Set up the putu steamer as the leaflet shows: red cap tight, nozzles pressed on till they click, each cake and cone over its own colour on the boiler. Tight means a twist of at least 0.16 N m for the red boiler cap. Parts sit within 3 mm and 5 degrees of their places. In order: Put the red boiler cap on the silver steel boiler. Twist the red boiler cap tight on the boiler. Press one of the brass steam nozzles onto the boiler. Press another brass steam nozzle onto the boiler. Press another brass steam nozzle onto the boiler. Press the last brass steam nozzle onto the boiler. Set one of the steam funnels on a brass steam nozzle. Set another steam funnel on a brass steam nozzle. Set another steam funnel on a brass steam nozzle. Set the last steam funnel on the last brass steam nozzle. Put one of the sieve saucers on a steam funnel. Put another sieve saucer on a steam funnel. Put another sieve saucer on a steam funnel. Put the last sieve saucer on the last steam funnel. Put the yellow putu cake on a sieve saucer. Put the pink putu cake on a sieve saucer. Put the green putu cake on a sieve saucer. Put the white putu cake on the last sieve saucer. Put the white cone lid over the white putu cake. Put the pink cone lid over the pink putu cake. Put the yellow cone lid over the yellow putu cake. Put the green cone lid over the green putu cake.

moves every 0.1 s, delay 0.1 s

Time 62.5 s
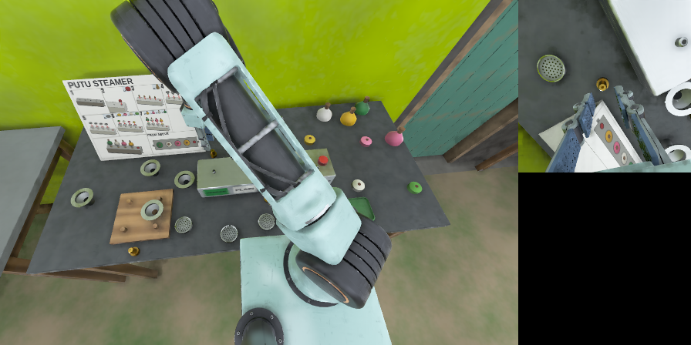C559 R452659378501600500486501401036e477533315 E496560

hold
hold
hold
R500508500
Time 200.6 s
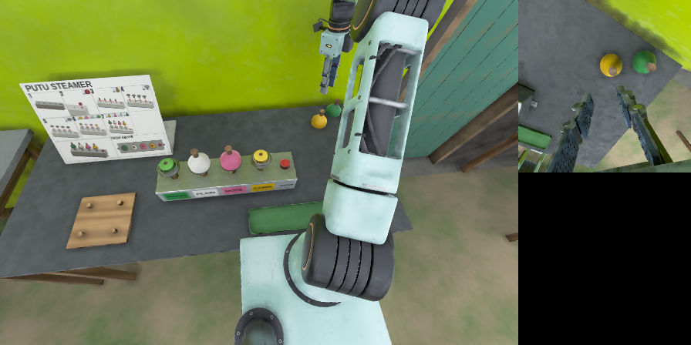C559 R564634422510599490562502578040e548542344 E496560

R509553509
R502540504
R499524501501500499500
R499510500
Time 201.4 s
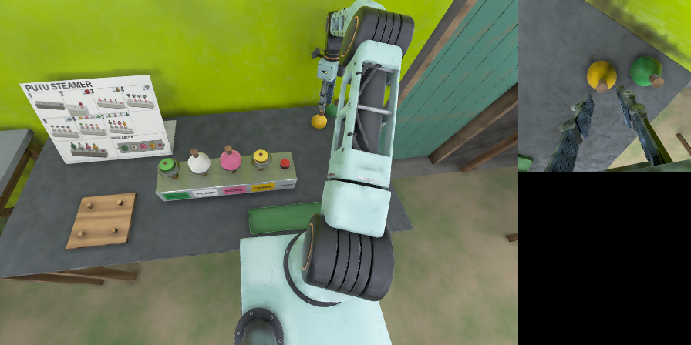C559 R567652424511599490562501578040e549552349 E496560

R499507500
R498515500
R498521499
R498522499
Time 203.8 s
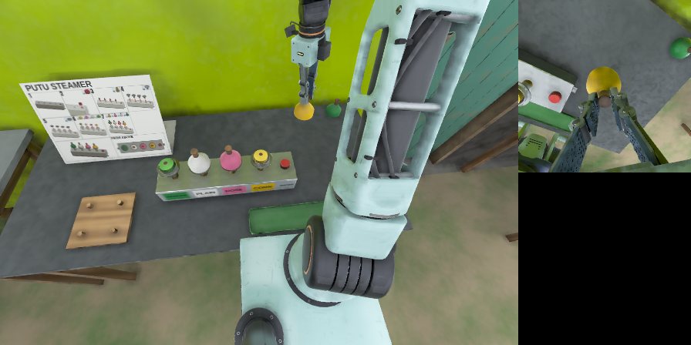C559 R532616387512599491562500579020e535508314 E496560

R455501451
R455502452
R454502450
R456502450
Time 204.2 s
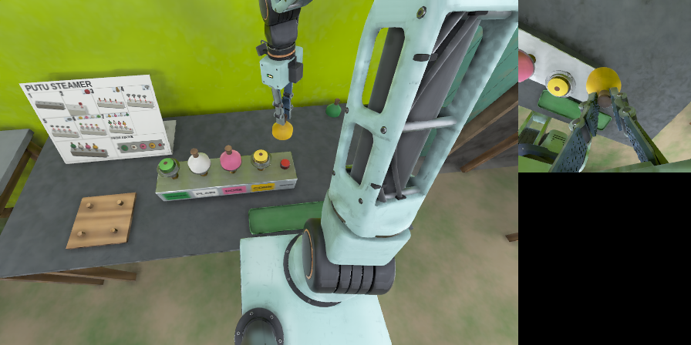C559 R516617368512599491562500578020e530503304 E496560

R463504457
R472507468
R484512484
R494516495
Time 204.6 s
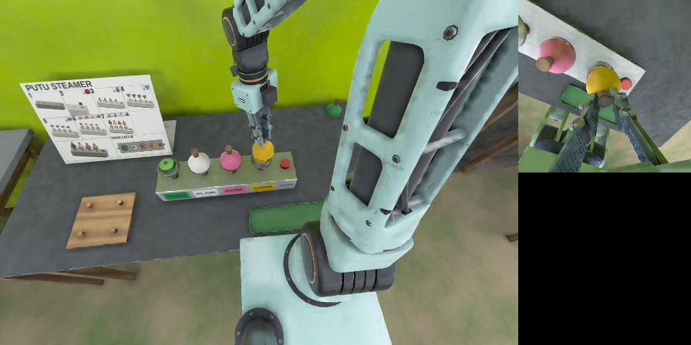C559 R501620351512599490562500579020e526500295 E496560

R499512499
hold
hold
hold
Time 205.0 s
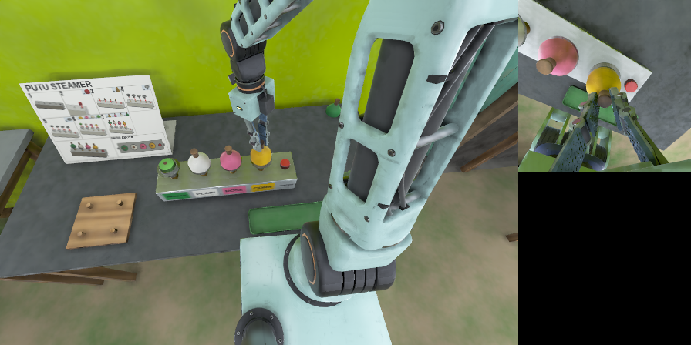C559 R501623350511599490562501578020e526500296 E496560

R501500501
R501500501501500501500
R502501501503500503500
R502503501
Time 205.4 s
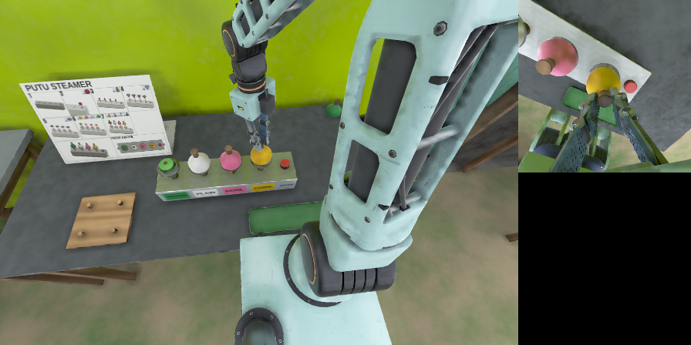C559 R501623351509599492562501579020e526500295 E496560

R501505500
R500505501
R500505500
R500505500
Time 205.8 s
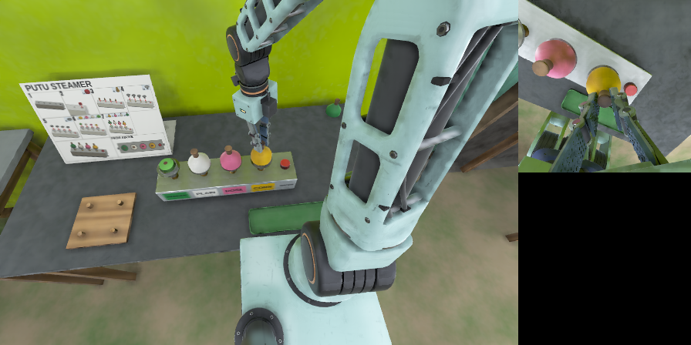C559 R501625351509599492562501578020e526500296 E496560

R500505500
R500503500
hold
hold
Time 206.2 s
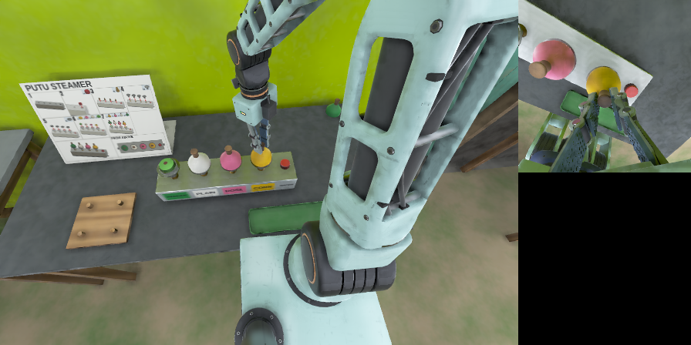C559 R501627351509599492562501578020e526500297 E496560

R500500500500500500514
R500500500500500500512
hold
hold
R500498500
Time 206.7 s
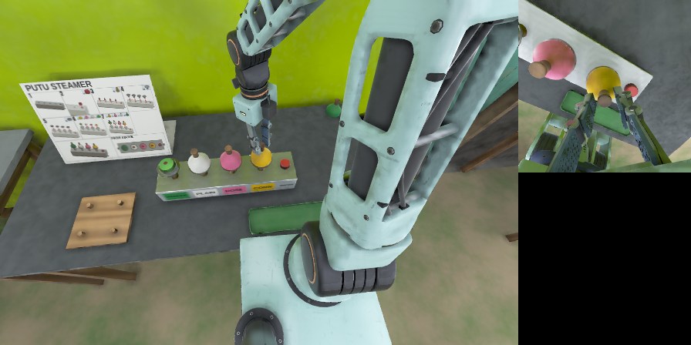C559 R501627351509599492562501578032e526500297 E496560

R500490500
R501481500
R505472504
R511469512500501501503
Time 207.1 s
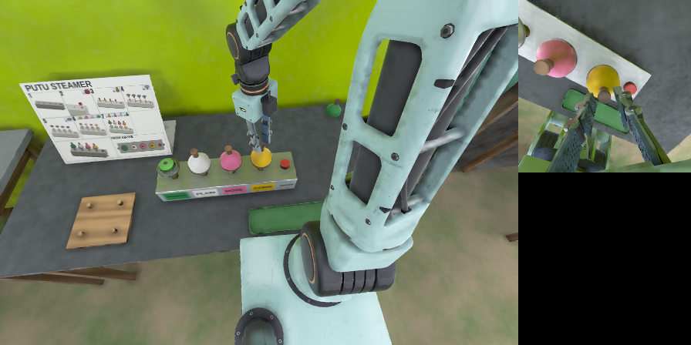C559 R502621351509599493562500579032e527499292 E496560

R524474526501503502500
R536484538502505503504
R542493545503506503500
R544498547503506503500
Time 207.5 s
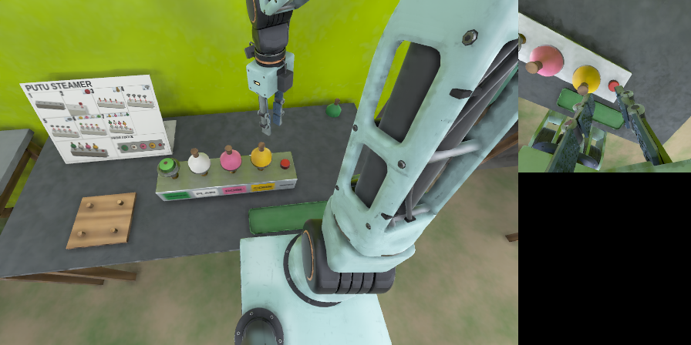C559 R513611364505600494566501575038e531499295 E496560

R546501547504506503500
R547502547505507504500
R547501547505507504500
R547501547505507503505
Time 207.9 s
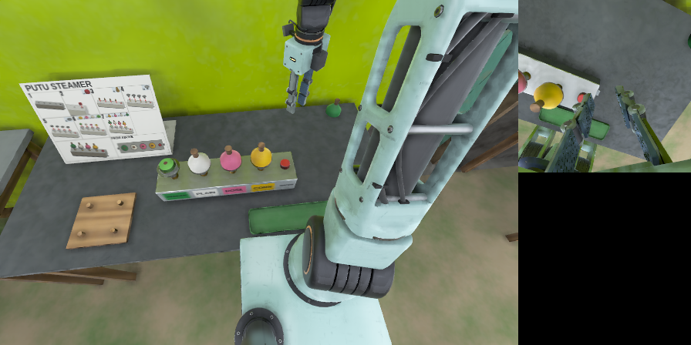C559 R533611384499600499573502568038e538505307 E496560

R545500546505508503500
R544499546506508503500
R544499548506508503497
R545501549506507503500
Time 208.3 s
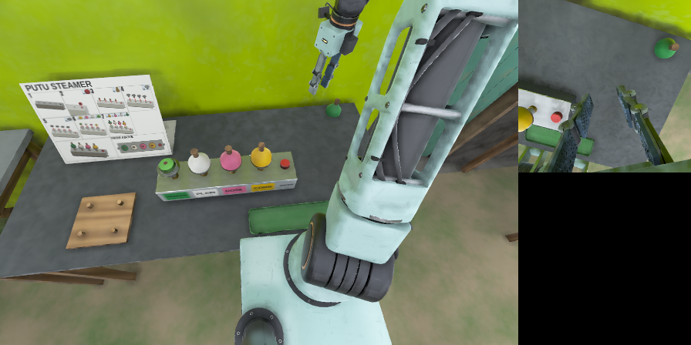C559 R552611404494600506580501560043e547513320 E496560

R544505549506507503500
R543510547506507503500
R540520544507508502500
R539531542507508502500
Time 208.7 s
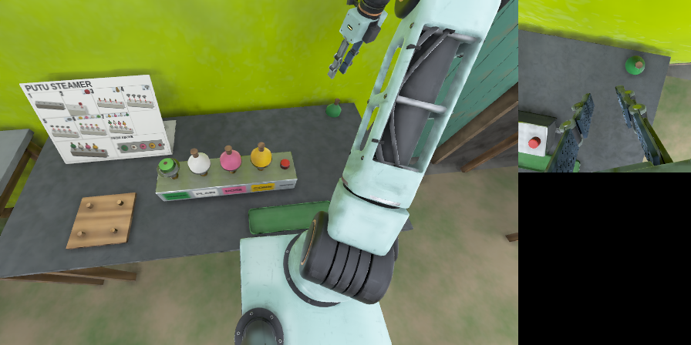C559 R571614425490598514586502551040e557529333 E496560

R532544534506507502500
R524552526506506502500
R515557518506506501500
R507556511505506501500
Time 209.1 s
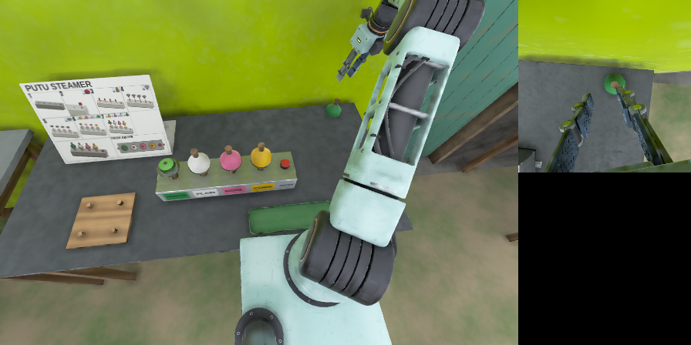C559 R584633438488597522591502542040e565547342 E496560

R502547505504504501500
R500533502503502500500
R500516500
R499505500
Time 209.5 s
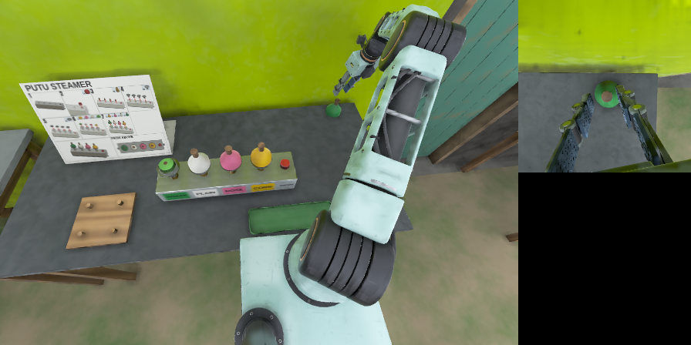C559 R585651440488596527593501538040e567552344 E496560

hold
R499500500
hold
hold
R500508499
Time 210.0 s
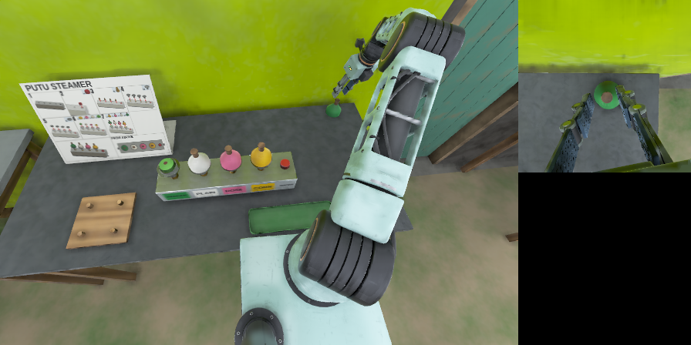C559 R585651440488596527593500538040e567552344 E496560

R501516499
R501522500
R500522501
R499517501
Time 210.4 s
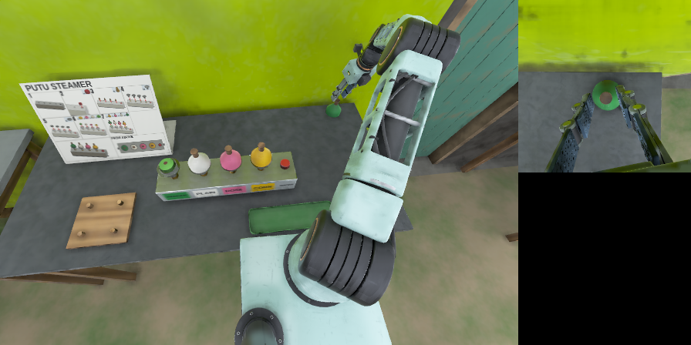C559 R585659440488596527593501538040e567557345 E496560

R500510500500501500477
hold
R500501500500500500500
hold
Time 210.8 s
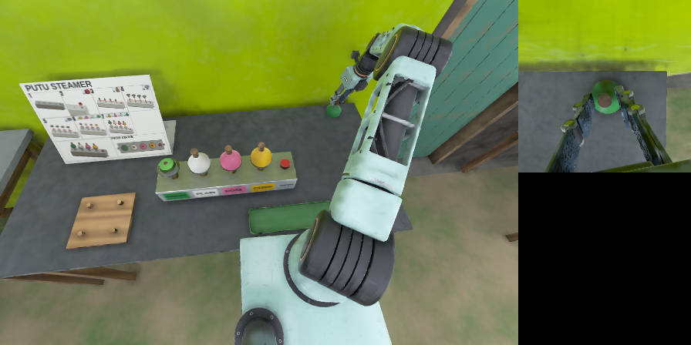C559 R585662440489596527593501537026e567558346 E496560

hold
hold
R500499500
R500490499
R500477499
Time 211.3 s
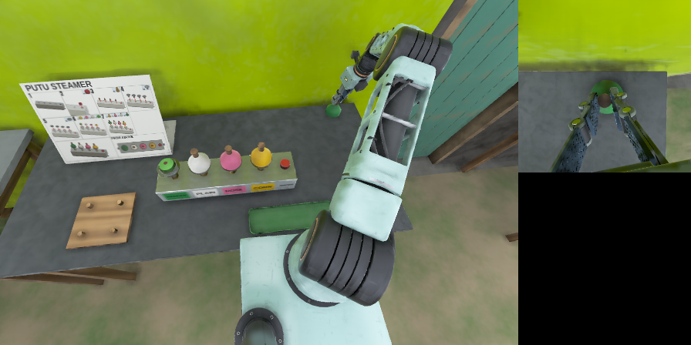C559 R585662440488596527593501538020e567557345 E496560

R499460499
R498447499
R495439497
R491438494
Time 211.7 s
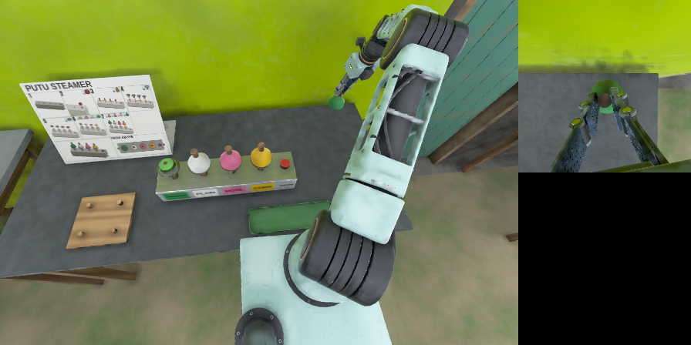C559 R585643440489595528593500537022e565545341 E496560

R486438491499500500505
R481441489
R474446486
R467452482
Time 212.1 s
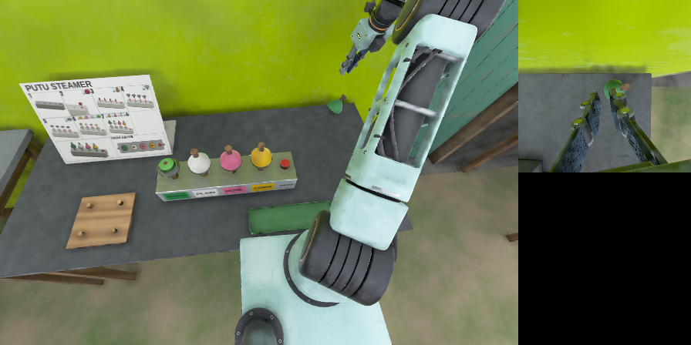C559 R578617436489596527593500537017e559530333 E496560

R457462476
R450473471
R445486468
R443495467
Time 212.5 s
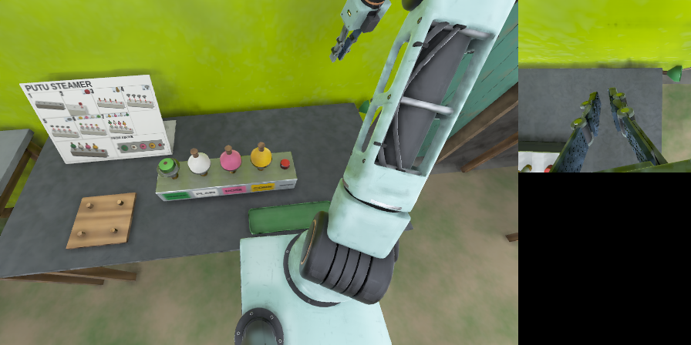C559 R559602425489596528593500537017e548513320 E496560

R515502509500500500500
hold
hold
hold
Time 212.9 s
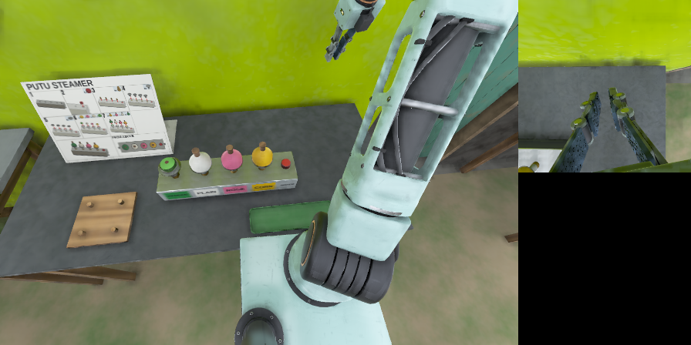C560 R559603424489596527593500537017e548516321 E496560

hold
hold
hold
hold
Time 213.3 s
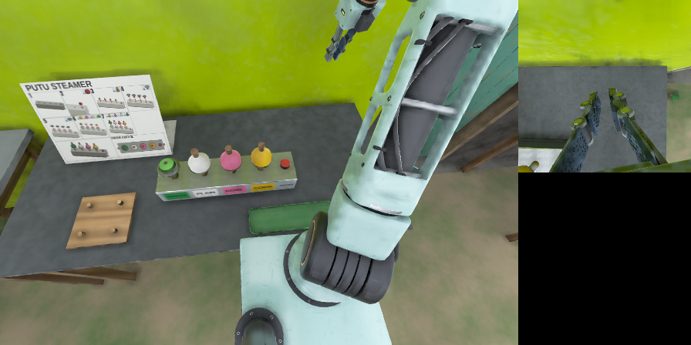C559 R559602425489596527593500537017e549516321 E496560

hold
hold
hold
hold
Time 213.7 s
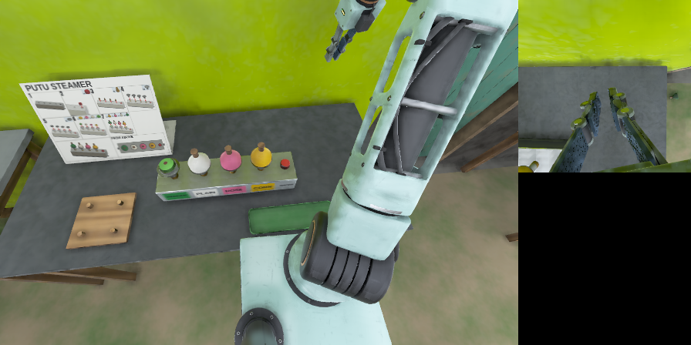C559 R560602425489596528593500537017e550516322 E496560

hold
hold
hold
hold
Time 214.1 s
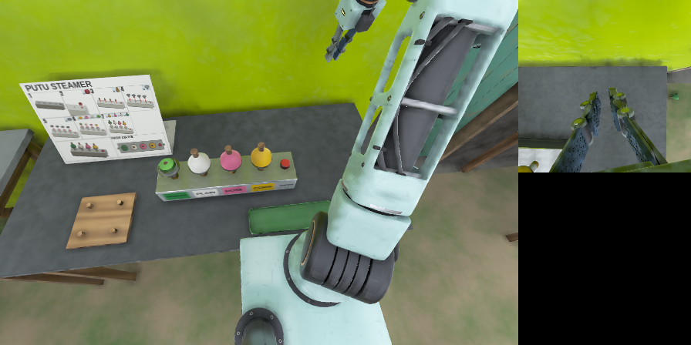C559 R560602425489596528593500537017e550516322 E496560

hold
R505500495499505500504
R512500488498512500506
R519499480496520500500
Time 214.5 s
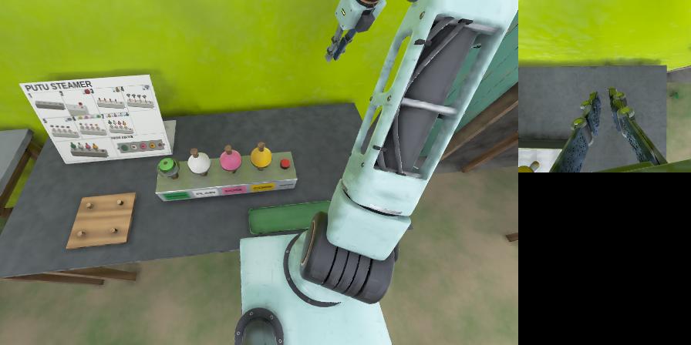C559 R561602423491596527595500532020e549514320 E496560

R523500475495527500505
R525501473494531500500
R526501473494533500505
R525501474493533501500
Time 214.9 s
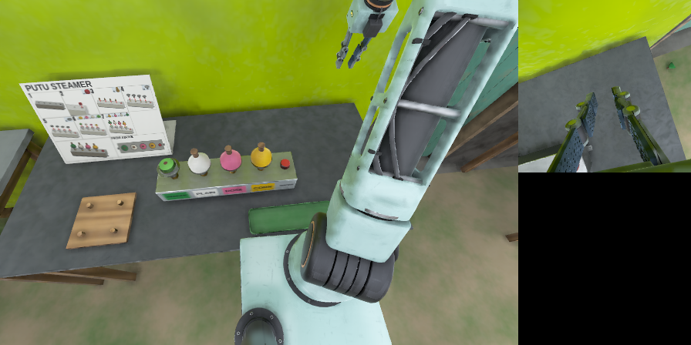C559 R571602413500598522600501492030e546511316 E496560

R524500475493533502504
R524500475494533502500
R524500474494533502503
R524501473495533504500
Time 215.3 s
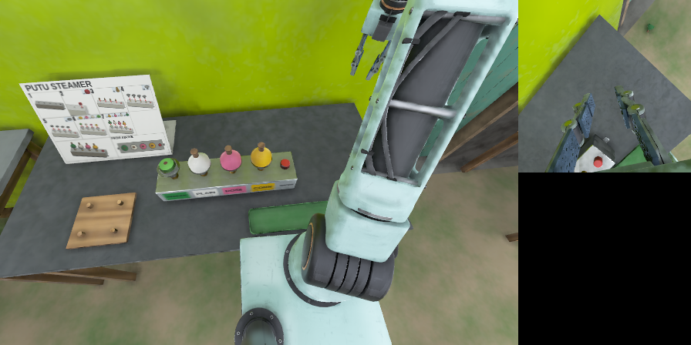C559 R582603402506599511584501445039e545511316 E496560

R524502474495533504500
R524506474496532504500
R520509477497529505500
R515513482498523504500
